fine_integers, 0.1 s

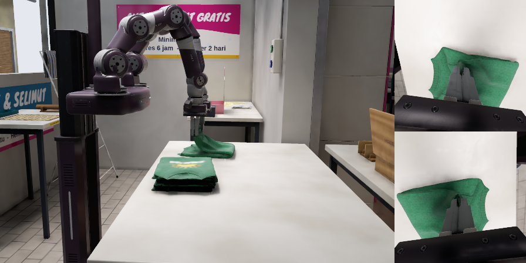R 352 35 106, -1 -1 -100, -100 9 1, 5. L 369 185 104, 1 0 -100, 100 -10 1, 5. Base. Camera 453 -1531 400, -6 98 -18, 100 6 1
35183,3475,10635,21150,-23091,0,450,36943,18518,10422,23238,21035,85,484,0,0,0

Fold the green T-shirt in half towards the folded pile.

33956,3539,9117,21150,-23097,-26,626,35866,18623,8895,23230,21022,118,0,-10,2,0
